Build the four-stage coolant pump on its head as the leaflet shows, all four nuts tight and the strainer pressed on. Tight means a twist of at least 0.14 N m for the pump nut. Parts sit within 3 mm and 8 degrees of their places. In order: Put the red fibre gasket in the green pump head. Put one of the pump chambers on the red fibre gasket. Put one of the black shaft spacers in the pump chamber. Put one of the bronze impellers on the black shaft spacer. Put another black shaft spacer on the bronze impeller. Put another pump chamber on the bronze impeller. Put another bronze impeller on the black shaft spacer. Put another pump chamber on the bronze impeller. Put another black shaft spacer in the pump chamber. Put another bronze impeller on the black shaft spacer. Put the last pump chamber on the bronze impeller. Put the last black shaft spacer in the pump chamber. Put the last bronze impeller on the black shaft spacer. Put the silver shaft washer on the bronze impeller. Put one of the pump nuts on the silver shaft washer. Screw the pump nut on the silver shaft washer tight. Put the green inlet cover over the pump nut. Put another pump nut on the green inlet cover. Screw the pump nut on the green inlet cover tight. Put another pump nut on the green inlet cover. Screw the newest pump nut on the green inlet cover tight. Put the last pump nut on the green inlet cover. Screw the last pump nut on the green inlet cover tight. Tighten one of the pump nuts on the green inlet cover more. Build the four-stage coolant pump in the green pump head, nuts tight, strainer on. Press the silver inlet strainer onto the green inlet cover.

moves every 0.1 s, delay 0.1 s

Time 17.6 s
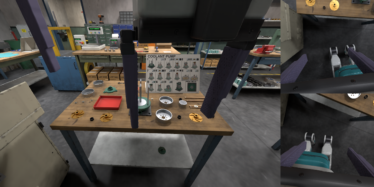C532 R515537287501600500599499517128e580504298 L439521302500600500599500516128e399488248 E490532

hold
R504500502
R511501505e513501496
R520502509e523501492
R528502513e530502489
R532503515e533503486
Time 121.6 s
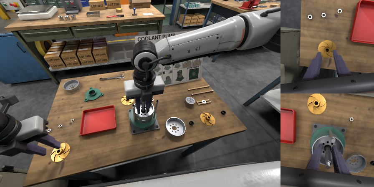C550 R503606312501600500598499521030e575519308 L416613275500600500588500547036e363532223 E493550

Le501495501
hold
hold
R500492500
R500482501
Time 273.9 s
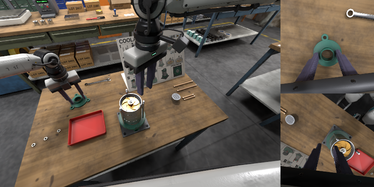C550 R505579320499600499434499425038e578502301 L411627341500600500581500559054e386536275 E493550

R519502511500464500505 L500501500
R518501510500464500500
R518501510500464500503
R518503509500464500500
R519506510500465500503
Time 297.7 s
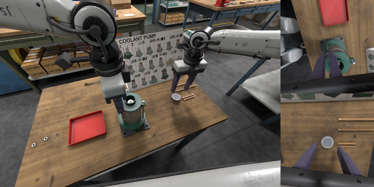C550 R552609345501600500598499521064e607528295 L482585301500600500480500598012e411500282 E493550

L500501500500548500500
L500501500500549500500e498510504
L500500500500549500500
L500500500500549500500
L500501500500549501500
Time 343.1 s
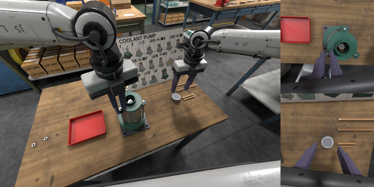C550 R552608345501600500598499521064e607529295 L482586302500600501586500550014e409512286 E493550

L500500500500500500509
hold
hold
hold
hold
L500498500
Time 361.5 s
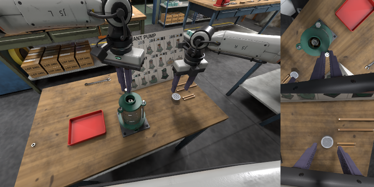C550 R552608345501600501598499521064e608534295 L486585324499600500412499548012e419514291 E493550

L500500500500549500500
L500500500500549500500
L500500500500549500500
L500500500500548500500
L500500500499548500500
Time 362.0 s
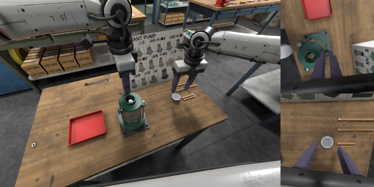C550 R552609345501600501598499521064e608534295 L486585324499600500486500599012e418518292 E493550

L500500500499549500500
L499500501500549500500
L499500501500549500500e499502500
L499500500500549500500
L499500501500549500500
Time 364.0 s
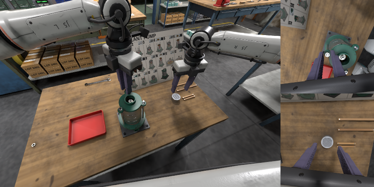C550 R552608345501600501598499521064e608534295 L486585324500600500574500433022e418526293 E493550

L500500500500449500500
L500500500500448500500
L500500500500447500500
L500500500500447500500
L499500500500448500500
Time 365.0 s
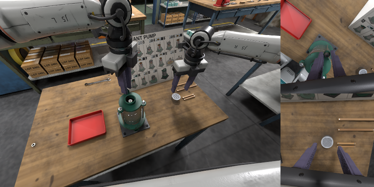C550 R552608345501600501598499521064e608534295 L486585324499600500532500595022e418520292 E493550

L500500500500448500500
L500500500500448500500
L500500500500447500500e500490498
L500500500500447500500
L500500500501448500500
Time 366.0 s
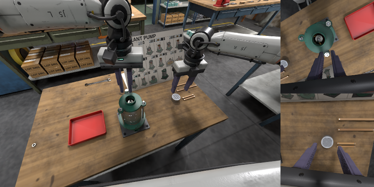C550 R552609345501600501598499521064e608534295 L486586324500600499401499488022e419513290 E493550

L500500499500448500500
L501500499500448500500
L500500500500447500500
L500500501500451501500
L500499500500470500500
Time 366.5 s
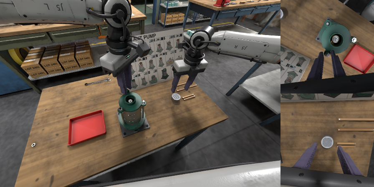C550 R552608345501600501598499521064e608534295 L486585324500600499464499407022e421506288 E493550

hold
L500500500500499500500
hold
L500500500500500500487
hold
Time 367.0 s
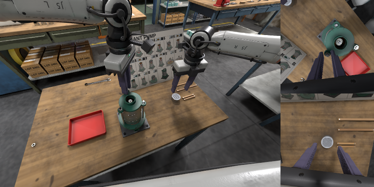C550 R552608345501600501598499521064e608534295 L486585324500600500473500404022e421505288 E493550

hold
L500500500
hold
hold
L500500501500504500497
L500500501500522500500
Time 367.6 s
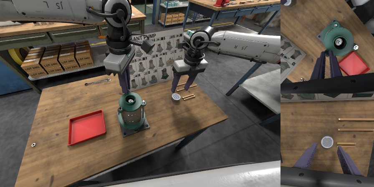C550 R552608345501600501598499521064e608534295 L486585324500600499472499404012e421506288 E493550

L500500501501542500500
L500500501501551500500
L500500501500553500500
L500500501500552500500
L500500501500552500500
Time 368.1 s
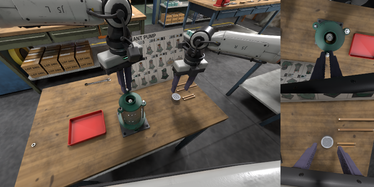C550 R552608345501600501598499521064e608534295 L486585324500600499415499448012e420510290 E493550

L500500501500552500500e498506502
L500500501500553500500
L500500501500553500500
L500500501500552500500
L500500501500552500500
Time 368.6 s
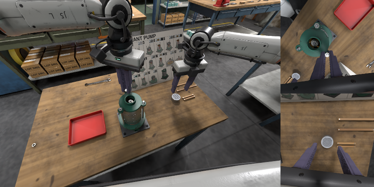C550 R552609345501600501598499521064e608534295 L486586324499600500410499544012e419515291 E493550

L500500501500552500500
L499500501500553500500
L499500501499553500500
L499500501499552500500e499504500
L499500501500552500500
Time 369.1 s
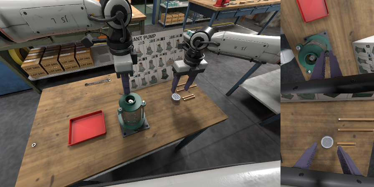C550 R552609345501600501598499521064e608534295 L486586324499600500489500599012e418519292 E493550

L499500501500552500500
L499500501500552500500
L499500501500553500500
L499500501500553500500
L499500501500552500500
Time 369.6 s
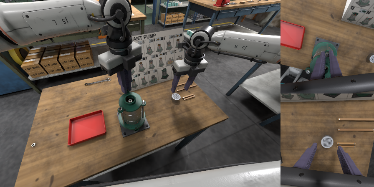C550 R552608345501600501598499521064e608534295 L486585324499600500578500562012e418522292 E493550

L499500501500552500500
L499500501500552500500e499501500
L499500501500552500500
L499500501500553500500
L499500501500549500514
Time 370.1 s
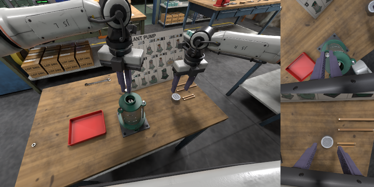C550 R552609345501600501598499521064e608534295 L486586324500600500595500468012e418524293 E493550

L499500501501530500510
L500500501501510500500
L500500500
L500500500500496500500
L500500500500477500500
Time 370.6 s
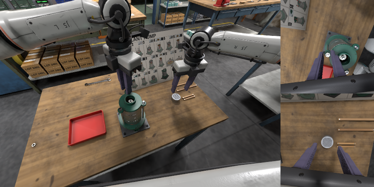C550 R552609345501600501598499521064e608534295 L486586324500600500569500428022e418525293 E493550

L500501499500458500500
L500501499500449500500
L500500500500448500500
L500499500500448500500e501492499
L500499500500447500500
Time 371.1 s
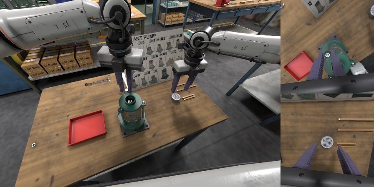C550 R552609345501600501598499521064e608534295 L485586324500600501600500503022e418523293 E493550

L500500500500447500500
L500500500500448500500
L500500500500448500500
L500500500500447500500
L500500500500447499500
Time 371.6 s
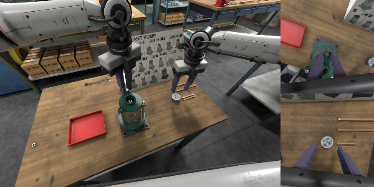C550 R552609345501600501598499521064e608534295 L485586324499600500550501586022e418521292 E493550

L500500500501448500500e499491498
L500500500501448500500
L501499500500448500500
L499500500500447500500
L500500500500447500500
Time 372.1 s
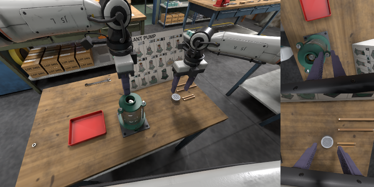C550 R552609345501600501598499521064e608534295 L486586324499600500454500589022e418517291 E493550

L500500499500448500500
L501500500500448500500e502490497
L501500500501448500500
L500500500501447500500
L500500500500447500500
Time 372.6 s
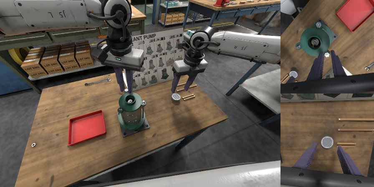C550 R552609345501600501598499521064e608534295 L486586324499600500400499509022e419512290 E493550

L500500500500448500500
L500500500500448500500
R500500500 L501500499500448500500
L500500500500448500500
L500500500500451500500
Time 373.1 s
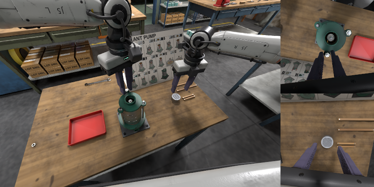C550 R552608345501600501598499521064e608534295 L486586324500600500432500427022e420509289 E493550

L500500500500470500500
L500500500500490500500
hold
L500500500
L500500500500500500487
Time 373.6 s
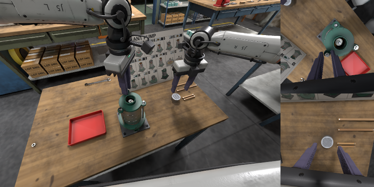C550 R552609345501600501598499521064e608534295 L486586324500600500473500404022e421507288 E493550

hold
hold
hold
L500500500500504500500
L500500500500522500500e500501501
L500500500500542500497
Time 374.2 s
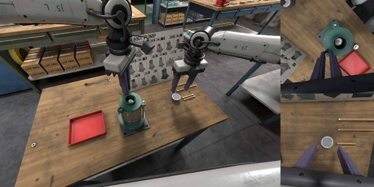C550 R552609345501600501598499521064e608534295 L486586324500600500459500409013e421507289 E493550

L500500500500551500497
L500500501500553500497
L500500501500553500497
L500499501500552500506
L500499501500552500500
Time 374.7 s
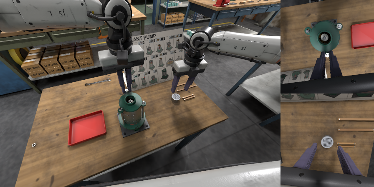C550 R552609345501600501598499521064e608534295 L486586324500600500403499475013e419511290 E493550

L500499501500552500500
L500499501500552500500
L500499501500553500500
L499499501500553499500
L499499501500552499500e498504500
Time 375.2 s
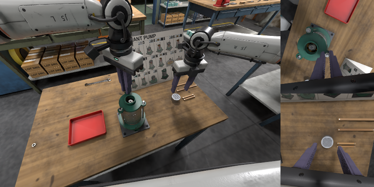C550 R552609345501600501598499521064e608534295 L486586323499600500427499569013e419516291 E493550

L499499501500552500500
L499499501500552500500
L499499501500552500500
L499499501500553500500
L499499501500553500500
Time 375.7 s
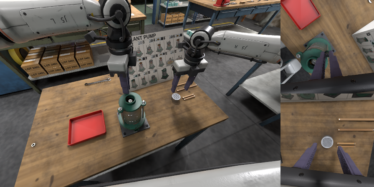C550 R552608345501600501598499521064e608534295 L486586324500600500529500596013e418520292 E493550

L499499501500552500500
L499500501501552500500
L499500501501552500500e500501500
L499500501500552501500
L499500501500553501500
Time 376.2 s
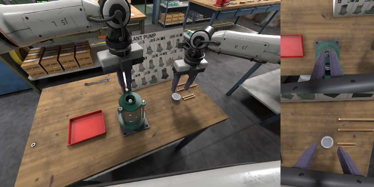C550 R552608345501600501598499521064e608534295 L486585324500600500593500537013e418522292 E493550

L499500501500553500500
L499500501500552500500
L499500501500552500500
L499500501500549500514
L499500501501530500510
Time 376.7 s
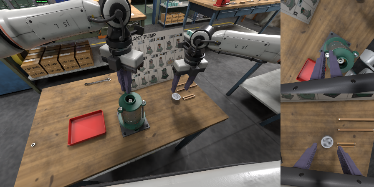C550 R552608345501600501598499521064e608534295 L486585324500600499576499435012e418525293 E493550

L499500501501510500500
hold
hold
hold
L501500499500496500500
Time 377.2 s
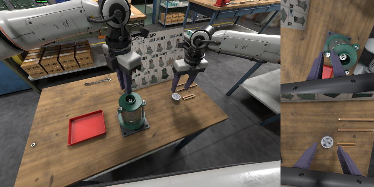C550 R552608345501600501598499521064e608534295 L486585324500600500570500428022e418526293 E493550

L501500499500478500500
L500500500500458500500e501493500
L500500500500449500500
L500500500500448500500
L500500501500448500500
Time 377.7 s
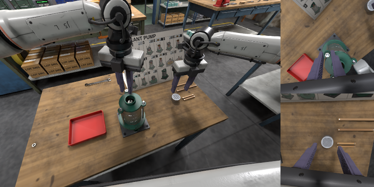C550 R552609345501600501598499521064e608534295 L486587324500600501599500483022e418524293 E493550

L500500501500447500500
L500500500500447500500
L500500500500447500500
L500499500500448500500e499492498
L500499500500448500500
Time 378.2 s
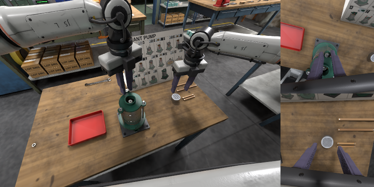C550 R552609345501600501598499521064e608534295 L486587324499600500566501575022e418523293 E493550

L500500499500447500500
L499501499501447500500
L499500500501448500500
L500499500500448499500
L500500500500448500500
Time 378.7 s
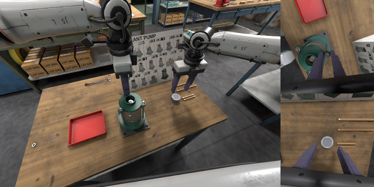C550 R552609345501600501598499521064e608534295 L486586324500600500463500593022e418519292 E493550

L500500500500447500500e502490498
L501500501501447500500
L500500500500448500500
L500500500500448500500
L500500500500447500500
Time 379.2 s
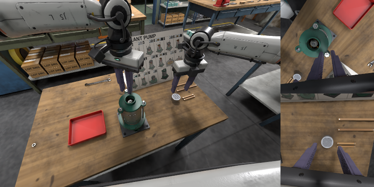C550 R552609345501600501598499521064e608534295 L486586324500600499404500528022e419515291 E493550

L500500500500448500500
L500500500500448500500
L500500500500447500500e503489497
L500500500500448501500
L501499500500448500500
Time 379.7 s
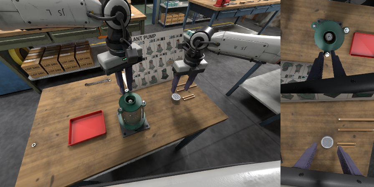C550 R552609345501600501598499521064e608534295 L486586324500600499432499427022e420509289 E493550

L501499500501451500500
L500500499500470500500
L500500500500490500500
hold
hold
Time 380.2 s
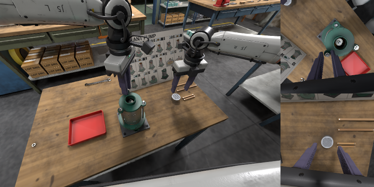C550 R552609345501600501598499521064e608534295 L486586324500600500473500404022e421507289 E493550

L500500500500500500487
hold
hold
hold
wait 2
L500500501500504500500
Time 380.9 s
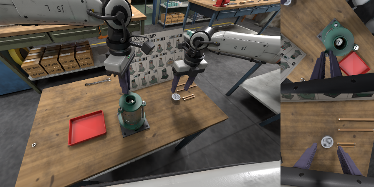C550 R552609345501600501598499521064e608534295 L486586324500600500473500404013e421507289 E493550

L500500501500523500497
L500500501500542500497
L500500501500551500497
L500500501500552500497
L500500501500552500497
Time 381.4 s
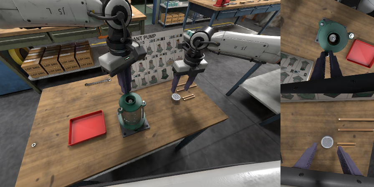C550 R552609345501600501598499521064e608534295 L486586324500600499421499439012e420511290 E493550

L500500500500553500497
L500500500500553500497
L500500500500552499497e498505501
L499500500500552499497
L499500500500553500500
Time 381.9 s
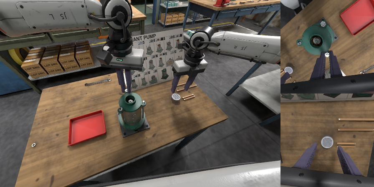C550 R552609345501600501598499521064e608534295 L486586324499600500403500525012e419514291 E493550

L499500500500553501500
L499500500500552500497
L499500500499552500500
L499500501499552501500
L499500501500552501500
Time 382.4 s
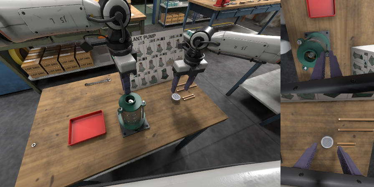C550 R552609345501600501598499521064e608534295 L486586323500600500469500595012e418519292 E493550

L499500501500553500500
L499500501500553500500
L499500501500552500500
L499500501500552500497e499502500
L499500501500552500497
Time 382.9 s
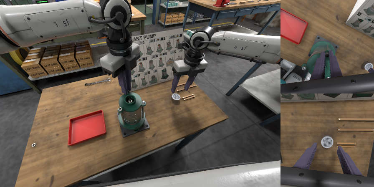C550 R552609345501600501598499521064e608534295 L486586324500600500564500577012e418523293 E493550

L499500501500552500497
L499500501500553500497
L499500501500553500497
L499500501500552500497
L499500501501552500500
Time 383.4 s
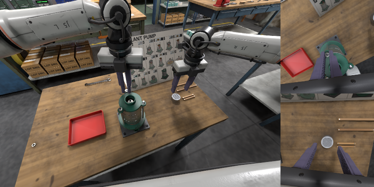C550 R552609345501600501598499521064e608534295 L486586324500600500599500487012e418525293 E493550

L499500501501549500514
L500500501500530500510
L500500501500510501500
hold
hold
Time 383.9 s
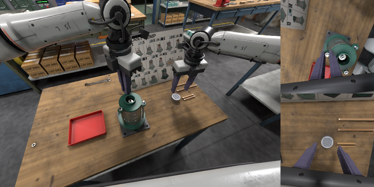C550 R552609345501600501598499521064e608534295 L486586324500600500569500428019e418527293 E493550

L500500500
L500500500500496500500
L500500500500478500500
L500500500500458500500e499494499
L500500500500449500500
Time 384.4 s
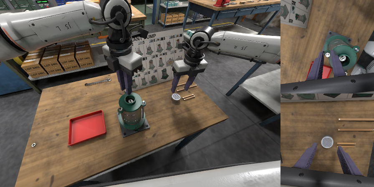C550 R552609345501600501598499521064e608534295 L486586324500600500584500446022e418525293 E493550

L500500499500447500500
L500500500501447500500
L500500500501448500500
L500500500500448500500
L500500500500447500500e500493498
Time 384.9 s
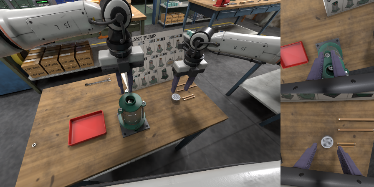C550 R552609345501600501598499521064e608534295 L485587324499600501594500533022e418524293 E493550

L500500500500447500500
L500500500500448500500
L501500500500448499500
L500500500501448500500
L500500500501448500500
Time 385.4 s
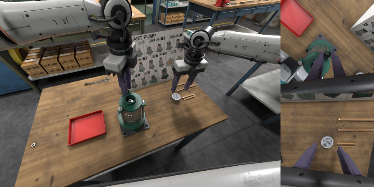C550 R552608345501600501598499521064e608534295 L486586324499600500522500597022e418520292 E493550

L501500500500447500500
L500500500500447500500e500492498
L500500500500448500500
L500500499500448500500
L500500499500447500500
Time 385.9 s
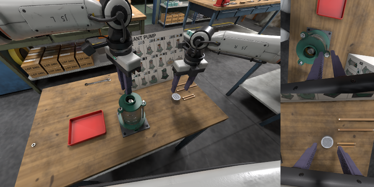C550 R552608345501600501598499521064e608534295 L486586324499600500430500571022e419517291 E493550

L500499500501447500500
L500500500501448500500
L500500500500448500500e502489497
L500499501500448500500
L500500500500448500500
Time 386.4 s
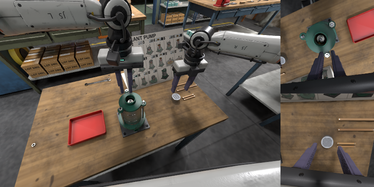C550 R552608345501600501598499521064e608534295 L486586324500600500405500469022e419511290 E493550

L500500500500447500500
L501500500500447500500
L500500500500451500500
L500500500500470500500
hold
